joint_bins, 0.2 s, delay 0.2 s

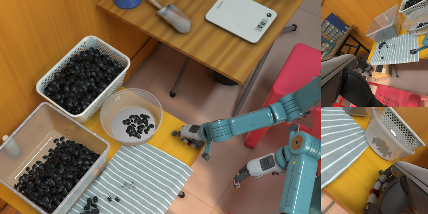R joints 36 13 -12 93 -16 -82 57, 608 -310 -5, 0 0 -100, 71 -71 0, 4, tips 18 33 106, 18 60 107, 6 44 69. L joints 107 5 -79 122 54 -115 104, 471 -33 276, 0 0 -100, -100 0 0, 96, tips 15 12 123, 21 -106 124, 4 -106 125. Torso joints 64. Camera 806 519 1743, -6 -50 -87, -98 18 -3

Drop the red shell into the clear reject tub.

128 129 130 135 131 123 124 0 128 128 128 128 128 128 128 128 126 128 128 128 128 128 128 128 255 128 128 128 128 128 128 128 128 128 128
